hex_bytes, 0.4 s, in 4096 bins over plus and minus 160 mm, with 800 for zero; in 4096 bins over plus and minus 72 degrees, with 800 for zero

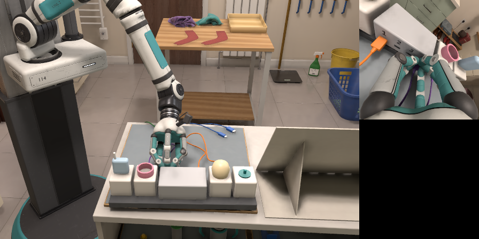R -38 642 773, -3 52 -85, -95 26 19, 11, tips 0 -13 144, 8 -3 142, 7 9 144, -5 16 146, -13 -11 146. Base. Camera 1560, 0 53 85, 100 0 0

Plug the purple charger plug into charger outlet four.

8168187AE800800800FFF8007F08138207F48168208208207F48198197DE7F6814800800800
